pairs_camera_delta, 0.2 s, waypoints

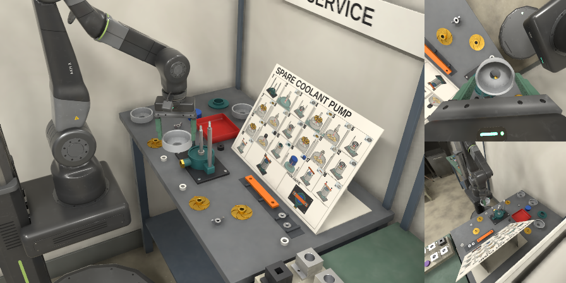R -106 -18 1262, 0 84 55, -100 -3 4, 88. Base. Camera 873, 0 -83 -55

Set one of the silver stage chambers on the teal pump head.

position x=+9 y=-37 z=+35 rotation rx=+0.5 ry=-4.2 rz=-2.8 grip=-10
